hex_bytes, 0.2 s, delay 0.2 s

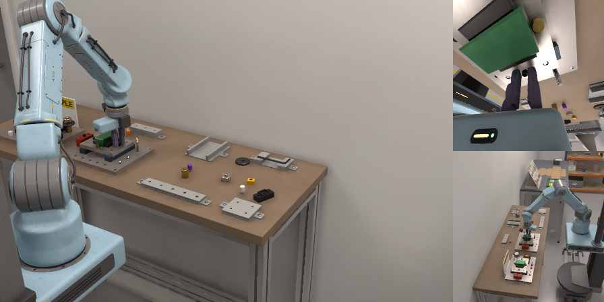R -330 686 1495, 0 100 0, 70 0 71, 12. Base. Camera 743, 0 43 90, 100 0 0

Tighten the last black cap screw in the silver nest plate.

8177FB7FF7FE7FD316D3E800800800
